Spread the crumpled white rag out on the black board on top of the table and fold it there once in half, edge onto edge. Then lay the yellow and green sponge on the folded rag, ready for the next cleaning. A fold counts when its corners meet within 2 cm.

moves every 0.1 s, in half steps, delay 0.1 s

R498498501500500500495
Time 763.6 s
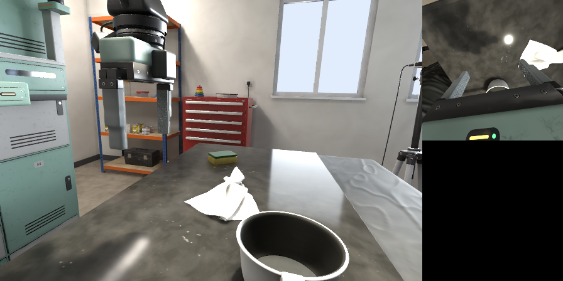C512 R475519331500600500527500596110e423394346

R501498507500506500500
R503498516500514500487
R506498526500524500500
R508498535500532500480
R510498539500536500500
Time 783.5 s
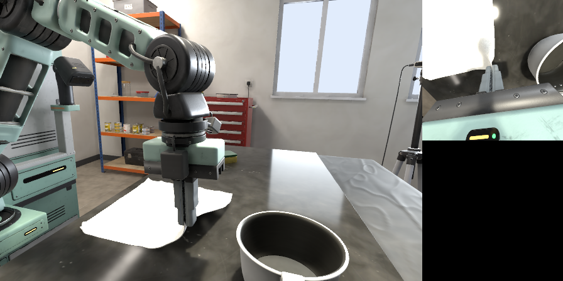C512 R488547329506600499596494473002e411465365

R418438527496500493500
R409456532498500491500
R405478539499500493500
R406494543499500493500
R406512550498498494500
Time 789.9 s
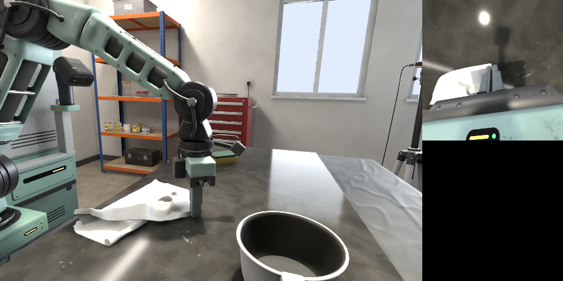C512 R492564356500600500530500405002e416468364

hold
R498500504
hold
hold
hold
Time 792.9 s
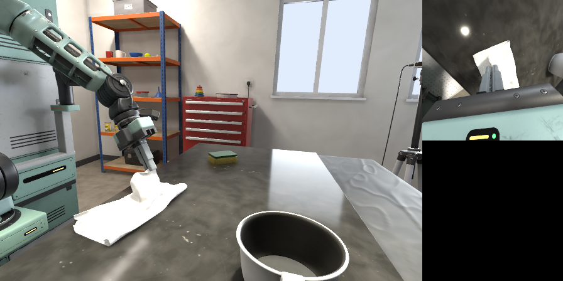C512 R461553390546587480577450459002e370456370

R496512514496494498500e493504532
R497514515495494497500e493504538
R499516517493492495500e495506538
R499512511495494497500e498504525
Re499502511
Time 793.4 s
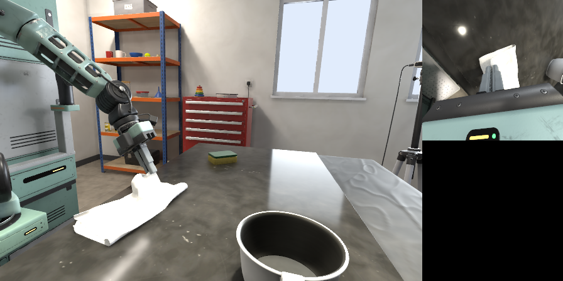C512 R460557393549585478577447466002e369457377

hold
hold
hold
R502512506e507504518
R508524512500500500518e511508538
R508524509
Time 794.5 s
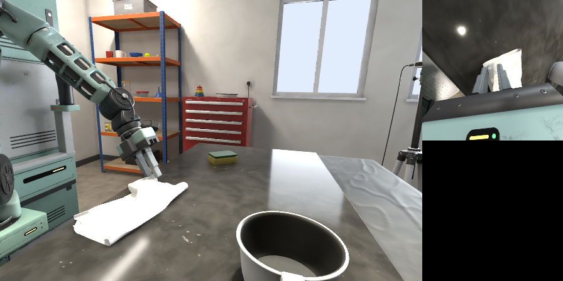C512 R461560395549585479577447466020e370458383

R497494503
R496492501
R494480502e487498490
R491462502e473498489
R490456503e468498487
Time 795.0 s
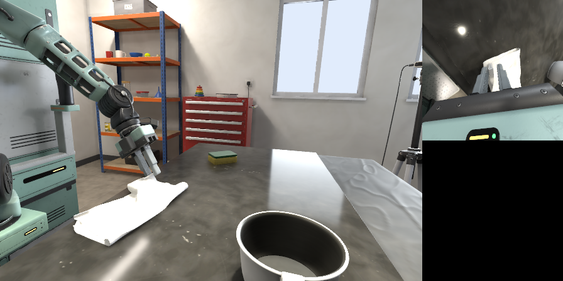C512 R460557395549585479577447466020e367458381

R493472501e487498482
R497490500498500501500e506496479
R500498497e513496478
R489490481501500507500
R475482458506500513500
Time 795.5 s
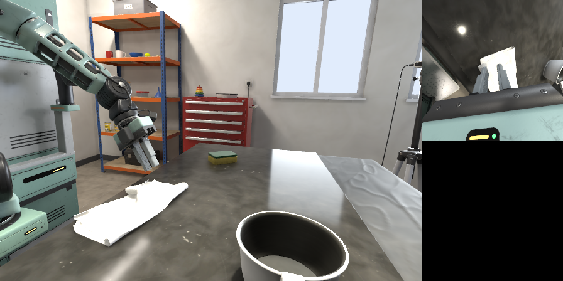C512 R459553394547585478578448466020e366457377

R465476443510500518503
R460482429511500522500e457502477
R456492417512500527500e470500471
R454498408512500529500
R453496404512500529500
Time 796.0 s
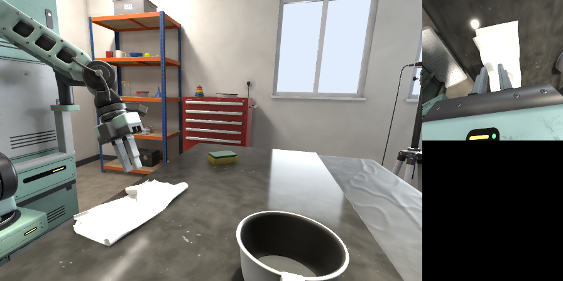C512 R449549377530594487587467462023e355458372

R451496402512500529500
R451498402513500531503
R453500404512500532500
R454504408510500531500
R463516429508500522500
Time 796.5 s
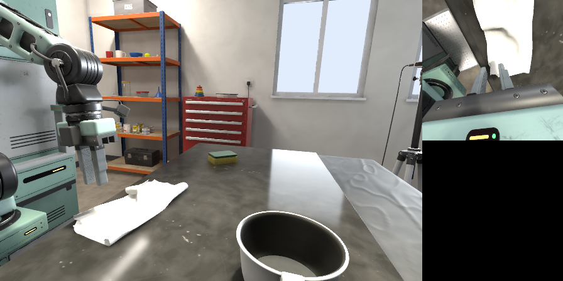C512 R439549356508600497591491460026e356457370

R473526452503500513500
R486522478501500507500
hold
hold
hold
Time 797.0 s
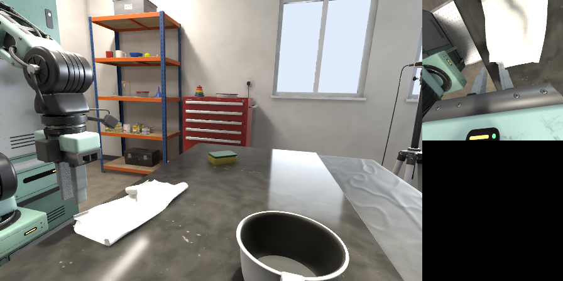C512 R435553347499600500592501460026e361456367

hold
hold
R500500500
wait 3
R495510507500506500497
R492520512500512500500
R489534518499518498500
R490540516499518498500
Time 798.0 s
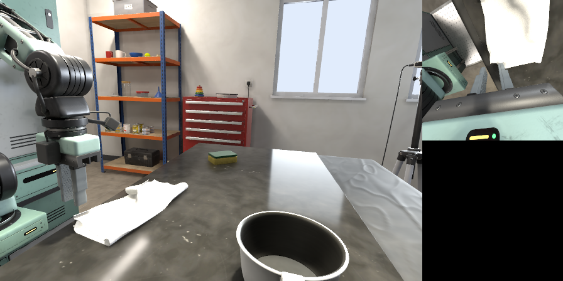C512 R434555348499600500590501457026e361456367

R492540512500512500497
R497534505500506500490
R498520501
R502508499500500500495
R503500500
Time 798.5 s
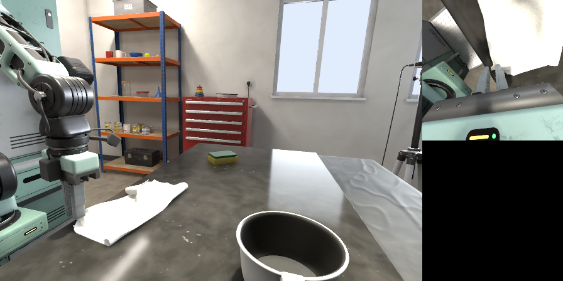C512 R433564350500600500586500449007e365456366

R503498500500500500495
R503498500
hold
hold
hold
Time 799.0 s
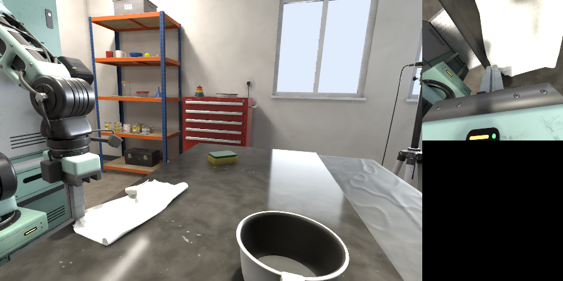C512 R433564350500600500586500449002e366456366

R506480495
R511462488
R516452476500496500500
R514462470500492500500
R509484471500484500500
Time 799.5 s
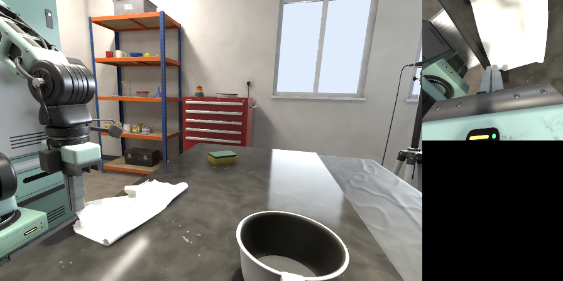C512 R436556346500600500587500451002e364456366

R502508477500480500500
R497526490500484500500
R496530501
R497520505
R498508504
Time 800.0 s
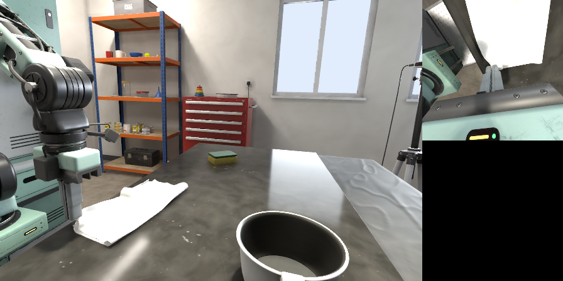C512 R436561344500600500592500460002e367456365

hold
hold
hold
R500502500500500500513
hold
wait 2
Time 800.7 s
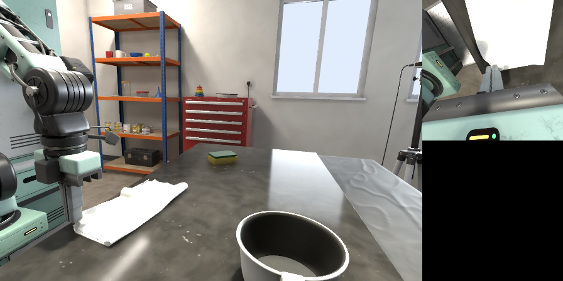C512 R436561344500600500592500460002e368456364

R498498501
R498492501
R500472503
R502450509
R511446538
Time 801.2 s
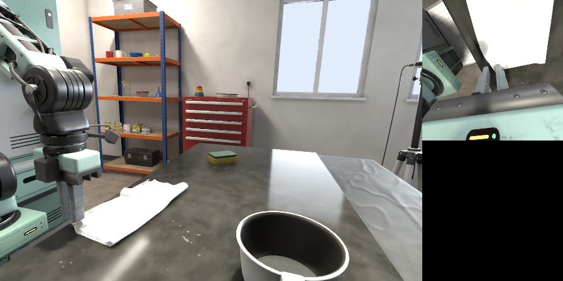C512 R436559344500600500592500460015e367456365

R521458568500500500503
R529478593
R533488601
R532496606
R533496603
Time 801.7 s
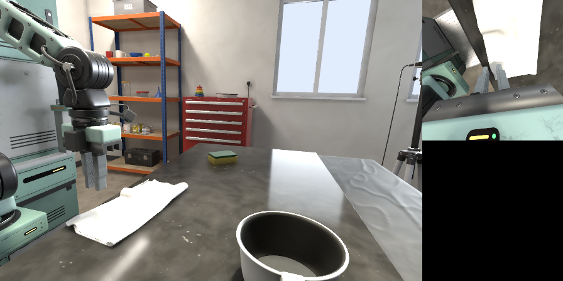C512 R442551362500600500592500460018e366456367

R534498605
R534498602
R533502603
R530508598500500500503
R523520577
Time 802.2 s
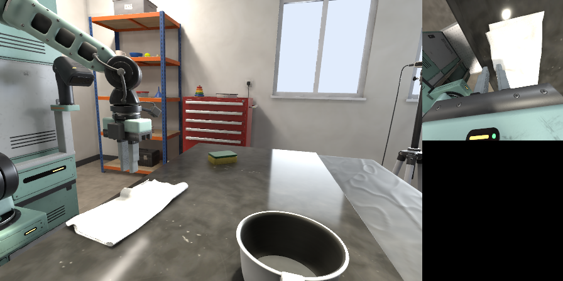C512 R450551387500600500592500460018e378456365

R516528550
R507520523
R501508510502498499500
R498500501
hold
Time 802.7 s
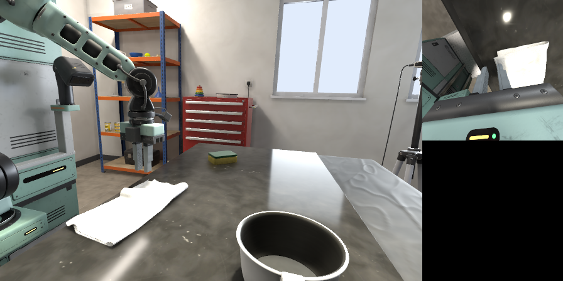C512 R453555396500600500592500460021e384457365

hold
hold
hold
R503518500500496500500
R504536499500492500500
R503544500500492500500
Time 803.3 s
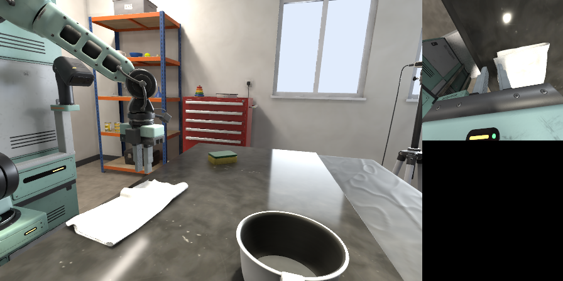C512 R454558396500600500593500463021e386457365

R501536502
R500522500
R500510500
hold
R498498501500500500493
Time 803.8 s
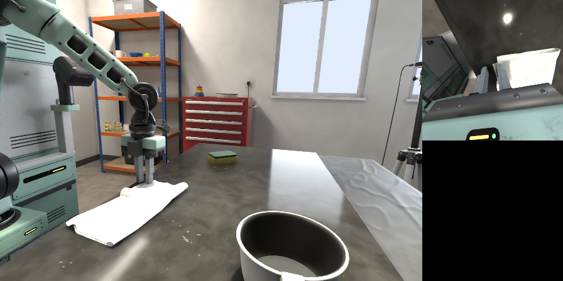C512 R454564396500600500593500464021e390458365

hold
R500498500
hold
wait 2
R500500500500500500495
hold
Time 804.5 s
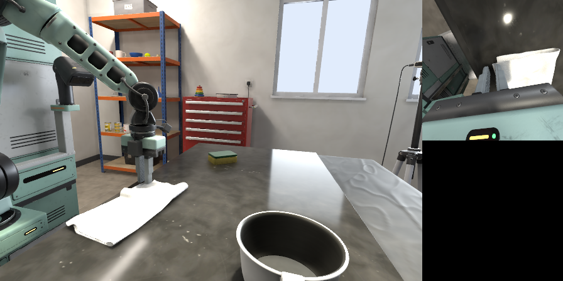C512 R454564396500600500593500464007e390458365

R500498500500500500493
R500498500
hold
hold
R508478501
R516462500
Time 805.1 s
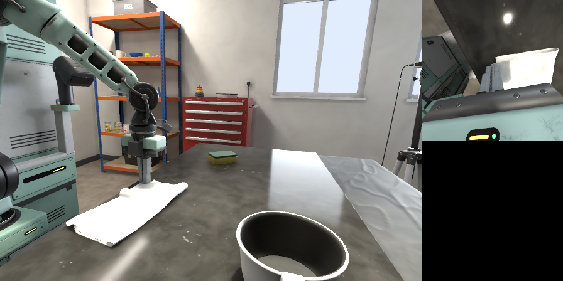C512 R455563395499600500593501464002e390458365

R524464503500504500500
R523488509500508500500
R515514511500508500500
R502526509
R495522504
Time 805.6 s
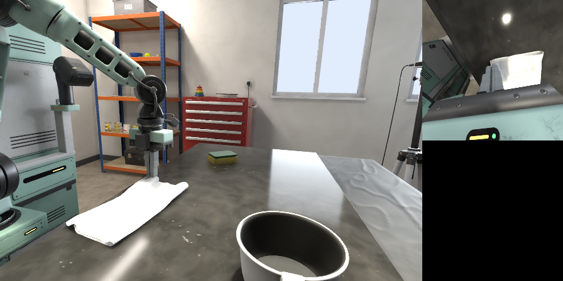C512 R459561397500600500592500461002e393459364

hold
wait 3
R498500501500500500513
hold
R498498501
hold
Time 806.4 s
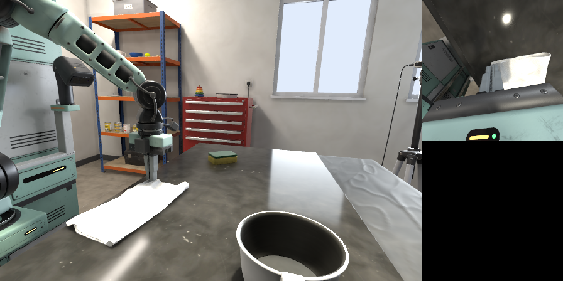C512 R458562397500600500592500461015e394459364

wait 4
R498498501
R497496500
R498480501
R503452503
R518436521499492498514
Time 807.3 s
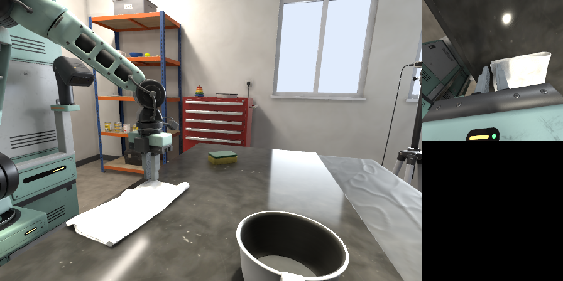C512 R458561397500600500592501461015e393459365

R543442548499480498500
R566462572500468500530
R580480585501462502500
R583490589500460500519
R585494591500458500500
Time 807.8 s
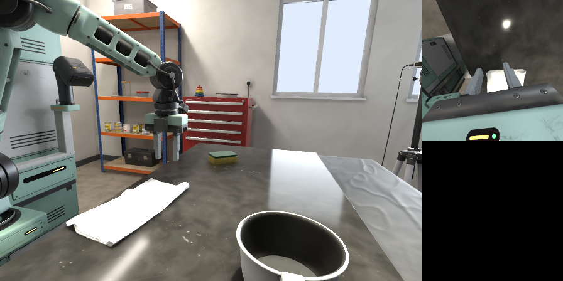C512 R470550409500600500597500478045e402461366

R583494589499458498516
R585494591500458500500
R583492589502460499515
R583492589502460499500
R582492588500460497515e584592571
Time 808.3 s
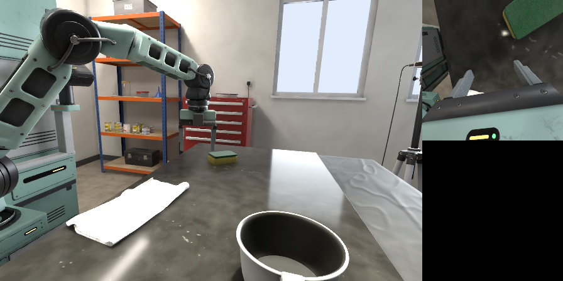C512 R490548430499600500599501512091e427476376

R577496584499462498500e576604580
R571504574500468500504
R556518560502478499500
R541526542502488499500
R519518523500494497500
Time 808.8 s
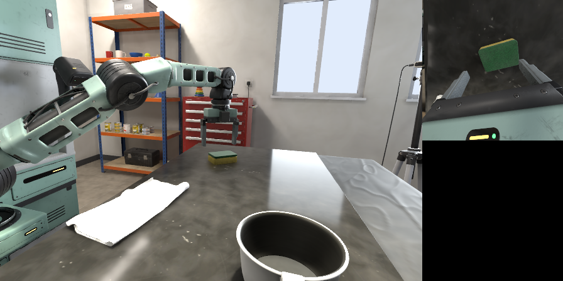C512 R508549449499600500592501540110e444500395

hold
hold
hold
hold
hold
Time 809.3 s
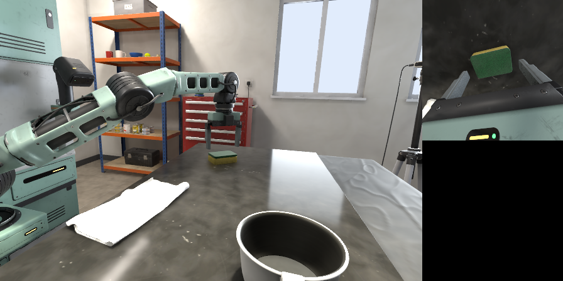C512 R511551452500600500591500542110e445505399

hold
R499496498
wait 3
R497522500
R495546497
R495560497
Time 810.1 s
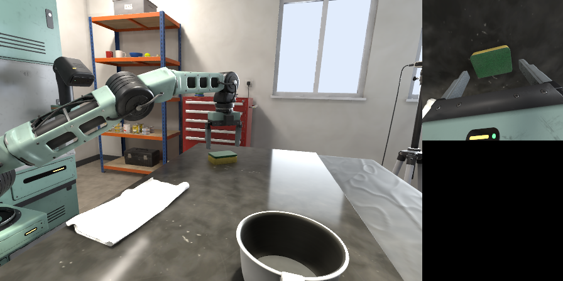C512 R511552452500600500591500542110e445504399

R495552497500498500500
R497532497
R499512498
hold
R498498501500500500462
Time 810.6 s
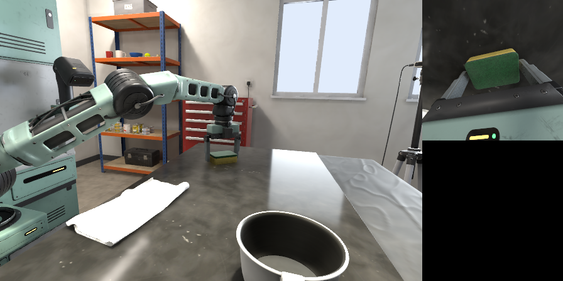C512 R510562451500600500590500543110e446503395

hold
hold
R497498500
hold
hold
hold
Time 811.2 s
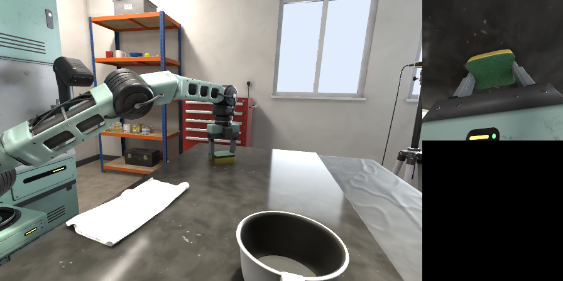C512 R510562451500600500590500543074e446503395

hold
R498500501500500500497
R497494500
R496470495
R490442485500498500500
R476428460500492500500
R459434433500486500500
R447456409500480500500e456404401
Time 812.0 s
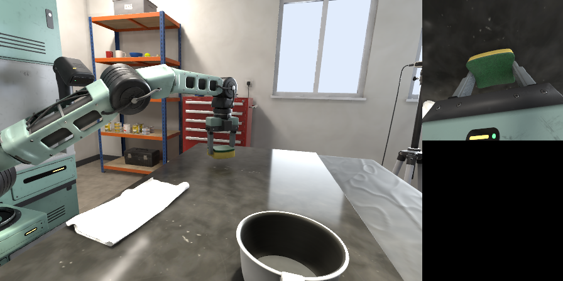C512 R507553446500600500589500546083e442494389

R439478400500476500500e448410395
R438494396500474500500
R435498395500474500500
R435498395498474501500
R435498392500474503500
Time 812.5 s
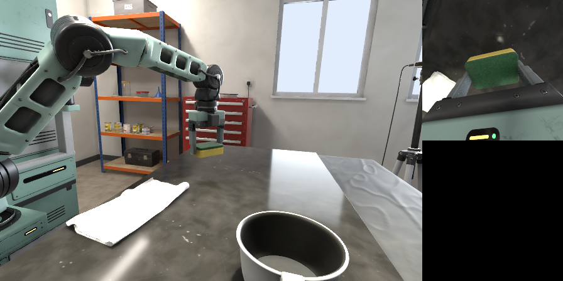C512 R493549422501600500578499563094e426474366

R435498392500474503500
R436498394500474500500e416454448
R435498395500474500500
R436498394500474500500
R438498396498474501500
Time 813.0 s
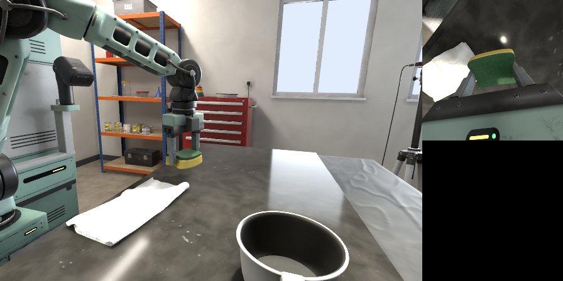C512 R478549396501600500562499579074e405463355

R437498398498474501500
R436500397498474501500
R439506400498476501500
R450530416498482501500
R462556440500486500500
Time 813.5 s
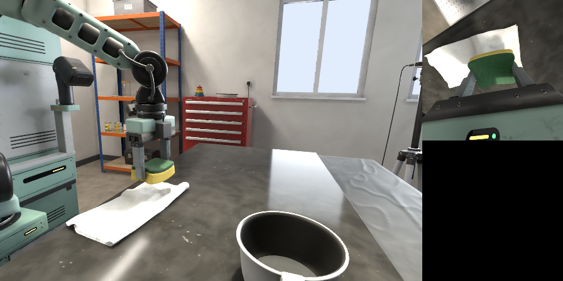C512 R464549373501600500546500589073e387458358

R479566466
R490556485
R497532497
R498512501498500501536
hold
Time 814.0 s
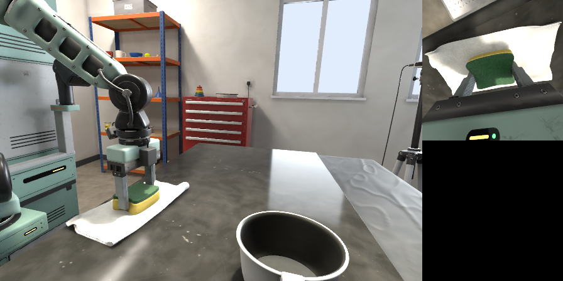C512 R459562365501600500540500592074e387458356

hold
hold
hold
hold
hold
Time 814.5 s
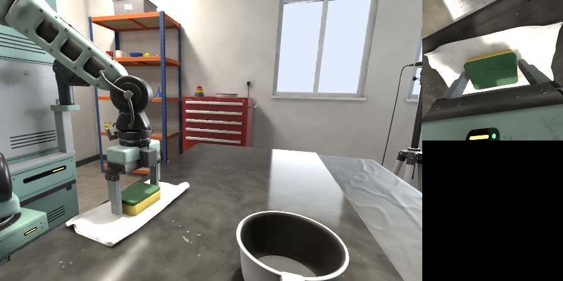C512 R459562365500600500540500592109e388458356

hold
R500476500
R498452501
R498426504
R495414512
R489412530
R482420547
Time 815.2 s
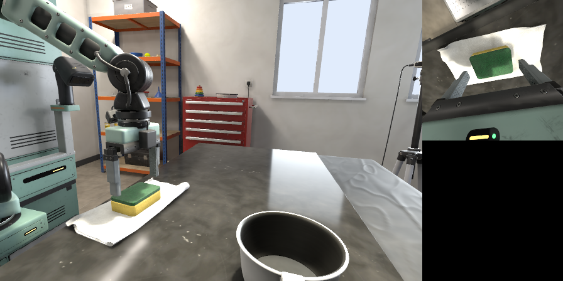C512 R459550366500600500540500592109e381457361

R478430561
R476436565
R480448557
R485464541e478502527
R491480523e489502518
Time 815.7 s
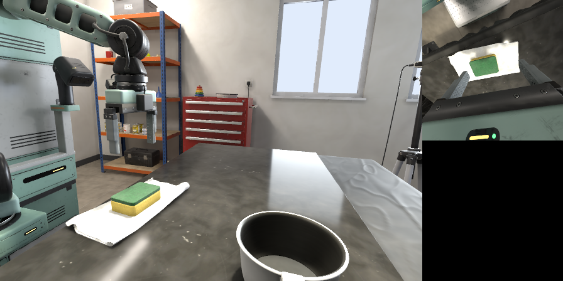C512 R454532379500600500540500592109e370456372

hold
hold
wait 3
R498500501
R498502501
hold
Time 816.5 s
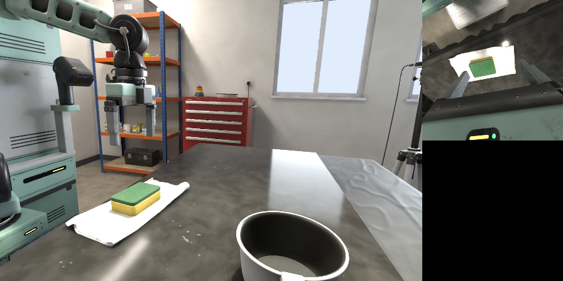C512 R453531381500600500540500592109e370457373

hold
hold
hold
hold
hold
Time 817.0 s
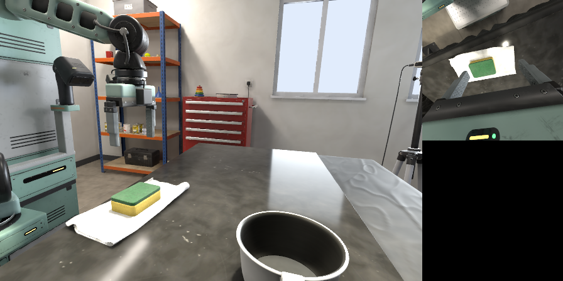C512 R453531381500600500540500592109e370457373

hold
hold
hold
hold
hold
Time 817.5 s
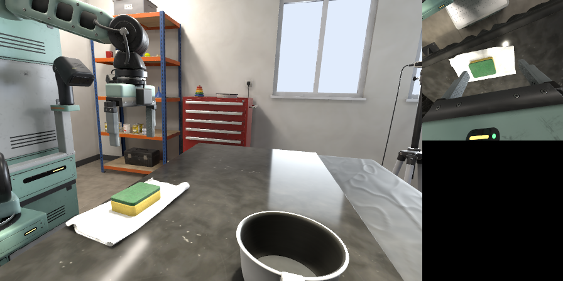C512 R453531381500600500540500592109e370457373

done
